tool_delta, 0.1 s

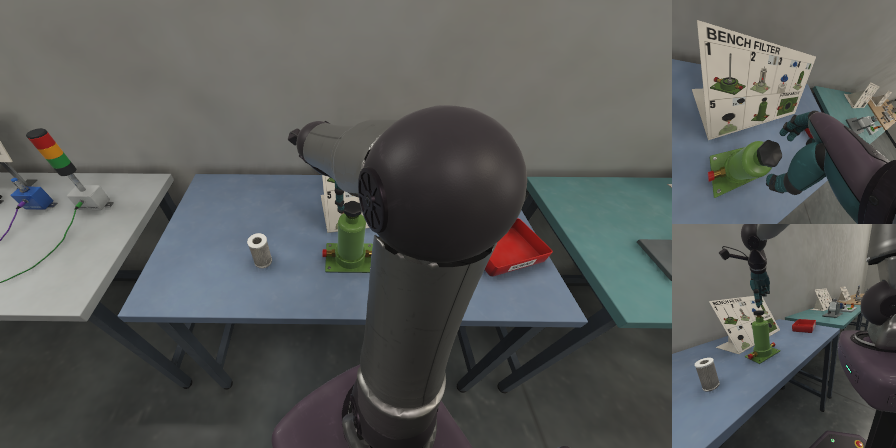R 40 486 540, 1 100 0, 70 0 71, 63, tips 15 8 124, 24 86 126, 6 86 125, -10 40 66, -22 40 60. Base. Camera 742, 0 73 68, 100 0 0

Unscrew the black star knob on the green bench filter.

R505500504500500536501t500499500i500500500m500500500r500500501l500500500 B500500500
